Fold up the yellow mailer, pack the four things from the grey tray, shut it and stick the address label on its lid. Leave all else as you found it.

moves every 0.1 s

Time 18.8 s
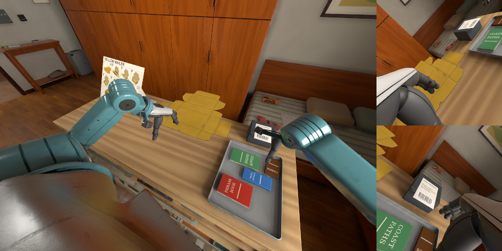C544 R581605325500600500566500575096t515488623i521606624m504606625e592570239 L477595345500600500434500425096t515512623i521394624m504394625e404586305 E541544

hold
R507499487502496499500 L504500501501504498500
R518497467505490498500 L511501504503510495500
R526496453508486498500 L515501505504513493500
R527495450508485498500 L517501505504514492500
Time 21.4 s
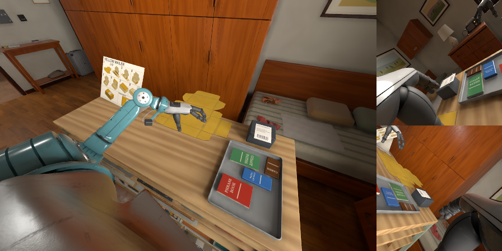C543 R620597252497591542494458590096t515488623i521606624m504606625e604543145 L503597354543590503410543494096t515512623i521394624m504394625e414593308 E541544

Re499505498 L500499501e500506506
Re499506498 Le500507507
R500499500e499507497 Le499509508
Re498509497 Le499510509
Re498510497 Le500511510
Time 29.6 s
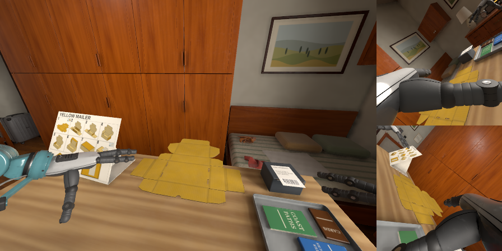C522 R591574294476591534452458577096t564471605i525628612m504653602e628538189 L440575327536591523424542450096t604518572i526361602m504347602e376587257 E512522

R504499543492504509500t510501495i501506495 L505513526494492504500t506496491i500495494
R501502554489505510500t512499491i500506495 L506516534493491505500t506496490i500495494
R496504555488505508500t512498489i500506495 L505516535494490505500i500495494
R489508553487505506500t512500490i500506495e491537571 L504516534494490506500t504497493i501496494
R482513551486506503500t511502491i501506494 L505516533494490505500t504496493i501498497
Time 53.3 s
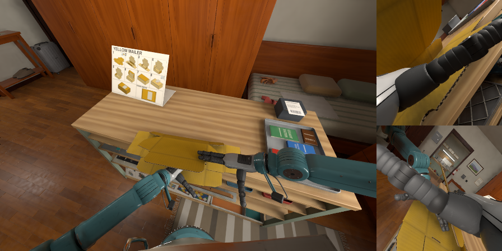C548 R530623302470595512413467537096t622501532i526647591m505655601e626562257 L493650314521594527443534425096t623497533i526358598m505346602e412609239 E496548

R501497506i504501499 Li501507508m499505507
R506486522500499500500i504496507 Li501506507m498506507
R510476534i504496507 Li501506506m498507507
R512473542501500501500i500493509 Li502502502m497502502
R513477546501502502500i497491510 Li503498497m497501500
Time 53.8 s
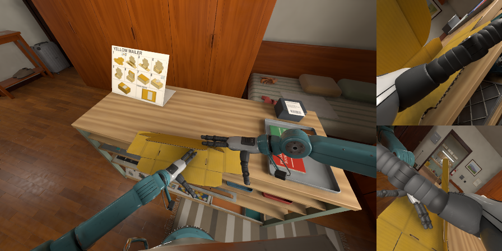C548 R535613317469594513413466536096t622501532i530641600m505655601e626558261 L493651314520594527443534425096t623497533i527355595m504344599e412609239 E496548

R512484548501503502500i494499502 Li503498496m497502501
R512489550501504502500i493505494 Li503499498m497504505
R512495547501504502500i493505494e490505517 Li502503503m497510511
R511503539501504501500i497505494 Li501507509m497512514
R509509533501504501500i503505494 Li499510512m498513515
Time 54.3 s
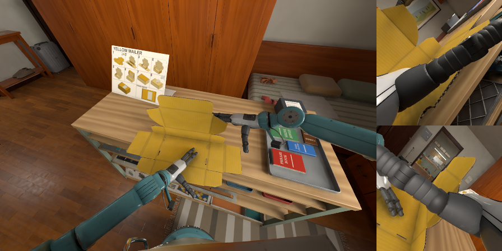C548 R541610340466593516417463541096t622501532i521643598m505655601e622560269 L493651314520594527443533425096t623497533i528355594m504344599e412609239 E496548

R509512531500504501500i506505494 Li498509511m498513514
R509513531500503500500i505502497 Li497511511m499514514
R508516530500503500500i503500500m500501499 Li497511511
R516515521501503499500i501498503 Li497509508m501513512
R534509505501502499500i500497503 Li498507507m502512511
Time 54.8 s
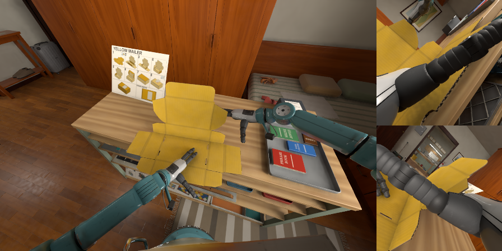C548 R548617353467593518419462545096t622501532i527645595m505656600e616567274 L494650314521594528443535426096t623497533i526359599m504348603e412609239 E496548

R548504492i500498502 L496510498i498505505m503510510
R552502487500501499500 L495509498495500504500i498503503m503509509
R545501483498500496500m500499501e518484480 L490499497494502505500i498502501m503508508
R533498477494498490500 L479482494492506507500i498501501
R524495471492497486500m500499501 L471466491491510508500i499499499m501507507
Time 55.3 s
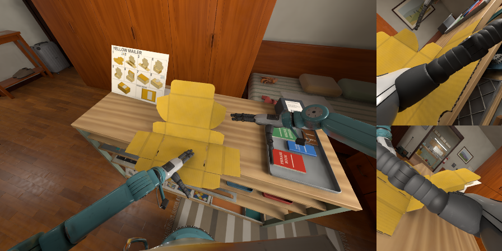C548 R571617343476596513416472546096t622501532i527644597m505655601e624560263 L487644312516596521437526427096t623497533i525359599m507353609e406606242 E496548

R521494469492496484500m500499501 L470456491491511507500i501498498m498501502
R521495468492496484500 L471453490491512507500m498494495
R521495469491497484500 L471453491492512507500i501499499m498494493
R517495475493498487500 L477462493494510505500m499496495
R508498487496499493500 L488480496496505502500m500496495
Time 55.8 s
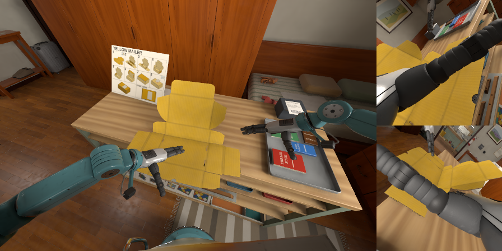C548 R582614327501600500410501544096t622501532i527644597m505654602e630550256 L473623307508599507422511439096t623497533i526357597m504350606e388589254 E496548

R502500497 Li501500500m500494493
hold
L501499501500500500500m500498497
hold
L500500500m500502502
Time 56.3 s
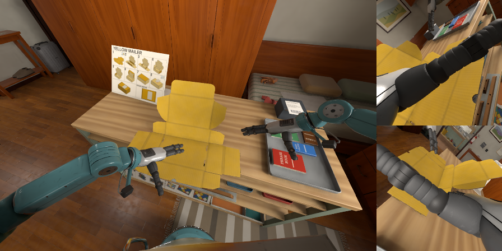C548 R582614327502600499410502543096t622501532i527644597m505654602e630550256 L473622307508600506421510439096t623497533i527357597m505346601e388588255 E496548

hold
hold
R499500500500499500500 L500501501
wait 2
L499500500
hold
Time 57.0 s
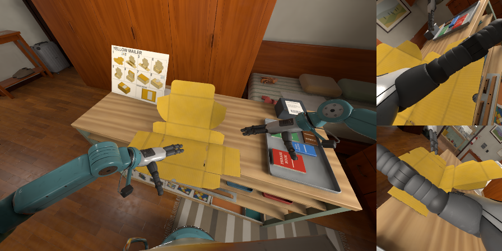C548 R581614327502600499410502543096t622501532i527644597m505654602e630550256 L473623307508600506421510439096t623497533i527357597m505346601e387588255 E496548

L500500500
B498504493
B496511480
R499500499 B493518465
B490525452
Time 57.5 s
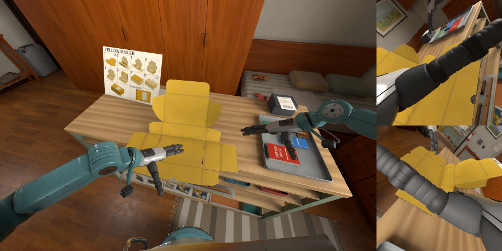C548 R581614327502600499410502543096t622501532i527644597m505654602e630550259 L473623307508600506421510439096t623497533i527357597m505346601e388588254 E496548

B488531441
B487536434
B487538431
B487537431
B488534434
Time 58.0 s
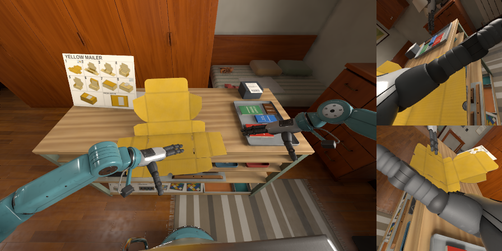C548 R581614327502600499410502543096t622501532i527644597m505654602e631550260 L473623307508600506421510439096t623497533i527357597m505346601e388588253 E496548

B489531441
B491526452
B493519464
B496511478
hold
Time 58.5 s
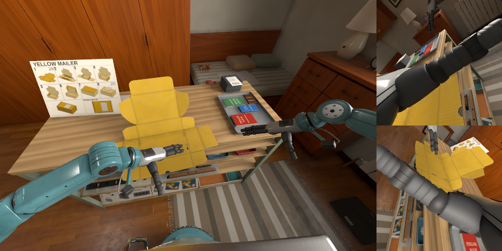C548 R581614327502600499410502543096t622501532i527644597m505654602e630550256 L473623307508600506421510439096t622497533i527357597m505346601e388588255 E496548

hold
hold
hold
hold
R500501500 L500501500
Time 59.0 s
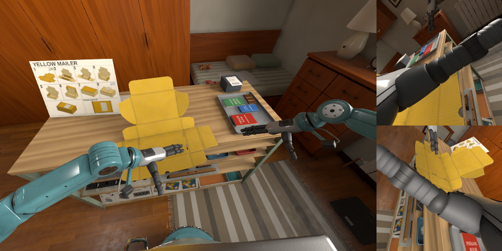C548 R581614327502600499410502543096t622501532i527644597m505654602e630550256 L473623307508600506421510439096t622497533i527357597m505346601e387588255 E496548

R500508500e500513499 L500508500e501510499
R500517500e500526499 L500516500e502521499
R500522500e500531499 L500522500e502528499
R500520501e500529499 L500520501500500500500e502528500
R500515500e500524499 L500515500e502522500
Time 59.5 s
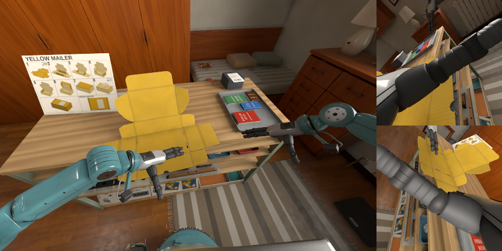C548 R581615324502600499410502543096t622501532i527644597m505654602e630553252 L473623304508600505421510439096t622497532i527357597m505346601e388589251 E496548

Re500516498 Le502512499
hold
hold
hold
hold
Lt497507512i498508509m500518514
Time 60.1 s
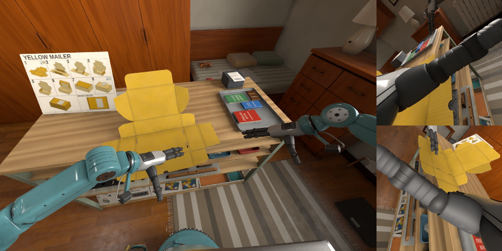C548 R582614323502600499410502543096t622501532i527644597m505654602e630556251 L473622303508600506421510439096t622497532i527357597m505346601e389591251 E496548

Lt482516544i494535527m500542524
Lt458520566i495532524m499536518
Lt429513567m500524507
Lt415499547i499511505m500512502
hold
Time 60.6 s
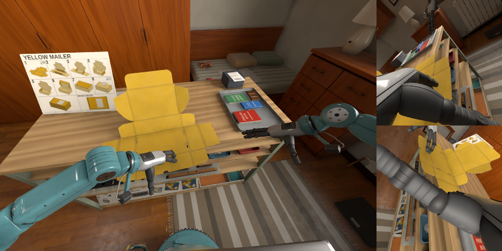C548 R582614323502600499410502543096t622501532i527644597m505654602e630556251 L473622303508600506421510439096t550519616i522391623m504390624e389591251 E496548

hold
hold
Lt494499500
L499499502
L494491516500504501500
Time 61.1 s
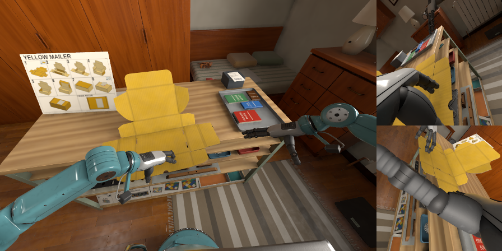C548 R582614323502600499410502543096t622501532i527644597m505654602e630556251 L473622304508600506421510439096t517512623i521394624m504394625e389591251 E496548

L488481534499507502500
L485475544499509502500t499500500
L485474545499510502500
L484473543499510502500
L484474542499509502500
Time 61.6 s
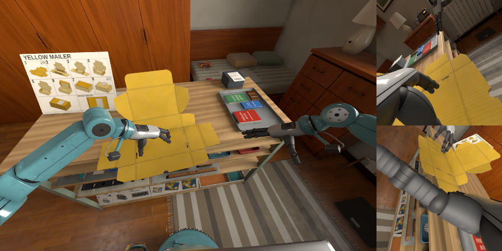C548 R582614323502600499410502543096t622501532i527644597m505654602e630556251 L466610325505600503412505452096t515513623i521394624m504394625e390581267 E496548

L486482539499509502500
L488493533499509503500
L491509525499506502500
L494523517
L497533509
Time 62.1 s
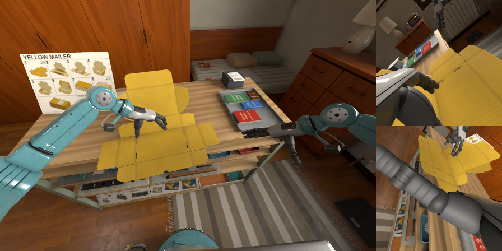C548 R582614323502600499410502543096t622501532i527644597m505654602e630556251 L460610340502600500407502464096t515513623i521394624m504394625e396577277 E496548

L499537503
L500535500
L500528500
L500516500
L500506500
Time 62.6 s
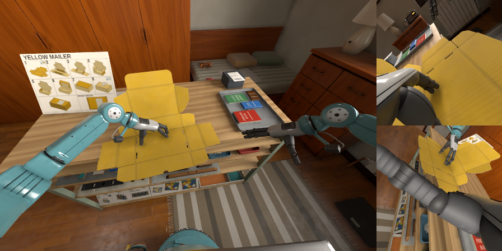C548 R582614323502600499410502543096t622501532i527644597m505654602e630556251 L460625341502600501407503463096t515513623i521394624m504394625e399582274 E496548

hold
hold
L500505499
L500507499t500499501
L499509499m499499501
L499510499
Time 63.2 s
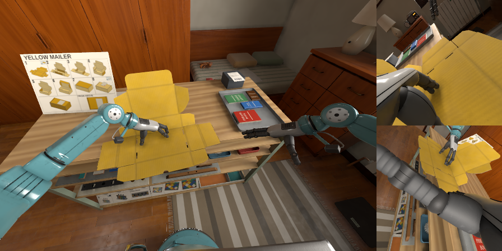C548 R582614324502600499410502543096t622501532i527644597m505654602e630556251 L460625342503600502407504463096t515514622i521394624m504395625e399583274 E496548

Lt500497501
hold
Lm499498501
Lt500497501
R500500501
R493503508 L499511499t500496501m499497500
R479509522501499502500 L499512499
R467514534501499503500 Lt500497501
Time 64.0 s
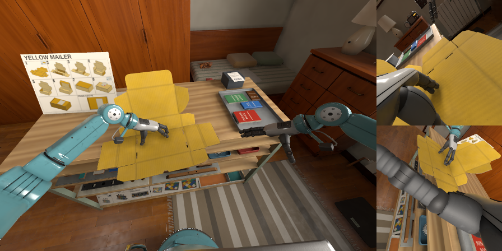C548 R578616328501600500409501542096t622501532i527644597m505654602e627561255 L460625342503600503407504463096t515513622i521394624m504394625e399583274 E496548

R462516539501499503500 Lm499497501
R461516539501498503500
R462515538502498503500
R462514538502499503500
R462513538502499502500 Lt500498500
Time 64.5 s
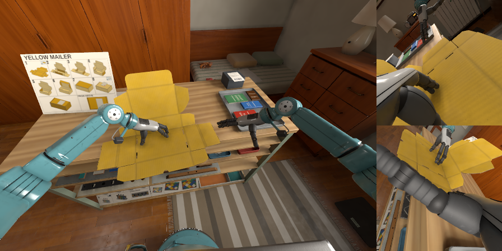C548 R558624348494600501408495539096t622501532i527644597m505654602e609576275 L460625342503600503407504463096t515513622i521394624m504394625e399583274 E496548

R462514538502499502500 Lt500500499m498496500
R462514538502499503500 Lt499502499
R462514536502499503500
R460513530502499502500 Lt499502499
R463508517502499501500 Lt499505498
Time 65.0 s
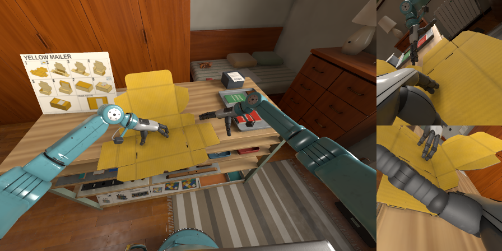C548 R537631366490599503408489537096t622501532i527644597m505654602e585579291 L460625342504600503407505463096t515514621i521394624m504395625e399583274 E496548

R472499498501498501500 Lm498495500
R482491484501495501500 Lt499506498
R490487476500491500500i501500500 Lt500501499
R489485475500488500500i503500499 Lm499495500
R484487478500485500500i504500499 Lt500501499
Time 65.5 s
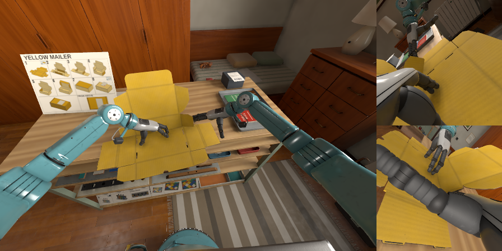C548 R526626358489599503404488525096t622501532i526643597m505654602e586580290 L460625342504600503407505464096t515516620i521394624m504394625e399583274 E496548

R477491483500486500500i504501499 L499512499t500503499m499495501
R471495489499491500500i503501500e489497507
R470501497499496500500i501500501
R471508507i498500501
R477511512i497500500
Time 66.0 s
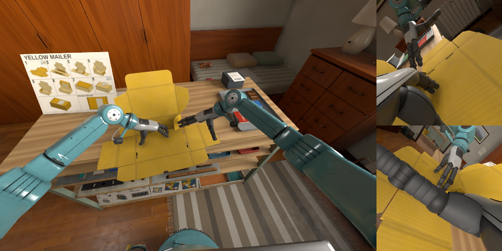C548 R512624354488599501401488512096t622501532i529644597m504653602e579580294 L460625342505600503407505463096t515517620i521394624m504394626e398583274 E496548

R487508509i498501499m501500499
R503500502i499502497m501500499
R523492495 Lm498495500
R537491499500502500500i500502497m499500500
R542499513500506500500i500503496 Lt499502499
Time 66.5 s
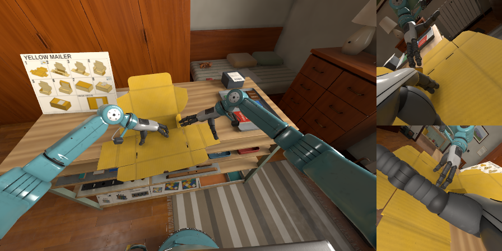C548 R518623355488599502402488513096t622501532i527643598m505653601e582579293 L460625342505600503407505463096t515517620i521394624m504394626e398583274 E496548

R535505520500507500500m499500501
R518504513 Lt500501500
L499512499m499495500
R500501501
Lm499496499
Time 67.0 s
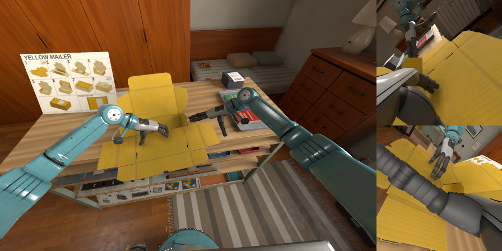C548 R527624359488599502402488519096t622501532i527644596m504654602e585578292 L460625342504600503407505463096t515518620i521394624m504393625e399583274 E496548

hold
R500501502
R500502503
hold
Lm499497501
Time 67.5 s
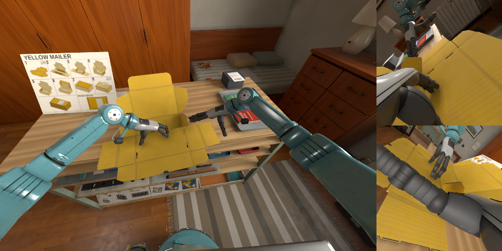C548 R527624360488599502402488519096t622501532i527645596m504653602e584578292 L460625342504600503407505463096t515518620i521394624m504393624e399583274 E496548

L499512499
Lt500500499
R500501499 Lt501500499m498497501
R502504482500501502500 Lt500501499
R504507461500501504500 Lt496500500
R505508449500501505500e541516461 Lt495499500m498498501
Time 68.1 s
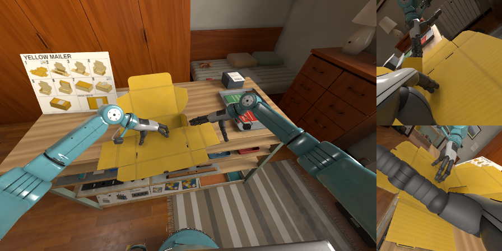C548 R528625351486599503403486520096t622501532i527645596m504653602e591582286 L460625342505600503407505464096t514518619i521394624m504393625e399583274 E496548

R504507447500501505500e539511460 Lt501500500m498498502
R503508447500501505500e535507460 Lt500498500
R503508447500501506500 Lt502497501
R501508448501501506500 Lt504496501
R498509449501501506500 Lt504496502
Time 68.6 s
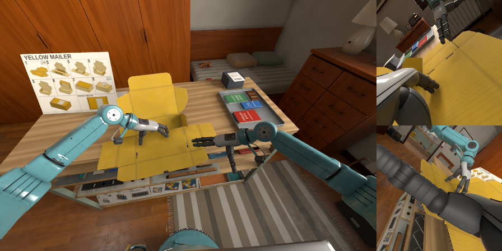C548 R528629323477597506405476522096t622501532i527645596m504653602e609586264 L460625342505600503407506464096t515518619i521394624m504393626e398583274 E496548

R491511451500501506500 Lt503494503
R485513452500501506500 Lt499493503
R481514453501501506500 Lt504493503m498499500
R481515455501501506500 Lt503491503m498500500
R485523469500501505500 Lt500490503
